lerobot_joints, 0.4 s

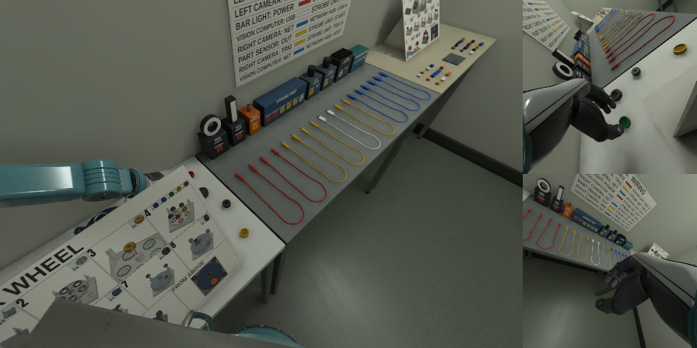R joints 41 58 3 98 72 -97 -11, 472 -439 343, 0 0 -100, 92 39 0, 35, tips 15 22 125, 24 71 126, 7 72 126. L joints 65 71 -100 109 38 -25 41, 421 312 51, 0 0 -100, -90 44 0, 33, tips 15 -23 124, 24 -71 125, 7 -71 125. Torso joints 369. Base. Head 10 52. Camera 122 13 618, 60 11 -79, 18 -98 0
{"right_j1.pos": 41.0, "right_j2.pos": 57.6, "right_j3.pos": 3.0, "right_j4.pos": 98.4, "right_j5.pos": 72.0, "right_j6.pos": -96.9, "right_j7.pos": -11.0, "right_grip.pos": 36, "right_thumb_x.pos": 15.1, "right_thumb_y.pos": 21.7, "right_thumb_z.pos": 124.8, "right_index_x.pos": 23.5, "right_index_y.pos": 71.1, "right_index_z.pos": 125.8, "right_middle_x.pos": 6.5, "right_middle_y.pos": 71.6, "right_middle_z.pos": 125.6, "left_j1.pos": 65.0, "left_j2.pos": 71.3, "left_j3.pos": -100.0, "left_j4.pos": 108.9, "left_j5.pos": 37.9, "left_j6.pos": -25.4, "left_j7.pos": 41.3, "left_grip.pos": 35, "left_thumb_x.pos": 14.9, "left_thumb_y.pos": -22.8, "left_thumb_z.pos": 123.9, "left_index_x.pos": 23.7, "left_index_y.pos": -71.3, "left_index_z.pos": 125.1, "left_middle_x.pos": 6.6, "left_middle_y.pos": -71.2, "left_middle_z.pos": 125.5, "t1.pos": 369.4, "forward.pos": 0.0, "left.pos": 0.0, "turn_left.pos": 0.0, "pan.pos": 10.3, "tilt.pos": 52.1}

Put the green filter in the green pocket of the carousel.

{"right_j1.pos": 41.0, "right_j2.pos": 57.6, "right_j3.pos": 3.0, "right_j4.pos": 98.4, "right_j5.pos": 72.0, "right_j6.pos": -96.9, "right_j7.pos": -11.0, "right_grip.pos": 36, "right_thumb_x.pos": 14.9, "right_thumb_y.pos": 21.8, "right_thumb_z.pos": 124.8, "right_index_x.pos": 23.5, "right_index_y.pos": 71.1, "right_index_z.pos": 125.8, "right_middle_x.pos": 6.6, "right_middle_y.pos": 72.4, "right_middle_z.pos": 125.4, "left_j1.pos": 62.2, "left_j2.pos": 69.7, "left_j3.pos": -99.3, "left_j4.pos": 106.4, "left_j5.pos": 35.1, "left_j6.pos": -23.9, "left_j7.pos": 43.1, "left_grip.pos": 35, "left_thumb_x.pos": 15.5, "left_thumb_y.pos": -22.9, "left_thumb_z.pos": 123.9, "left_index_x.pos": 23.7, "left_index_y.pos": -71.3, "left_index_z.pos": 125.0, "left_middle_x.pos": 6.6, "left_middle_y.pos": -71.1, "left_middle_z.pos": 125.5, "t1.pos": 369.4, "forward.pos": 0.0, "left.pos": 0.0, "turn_left.pos": 0.0, "pan.pos": 10.3, "tilt.pos": 52.1}
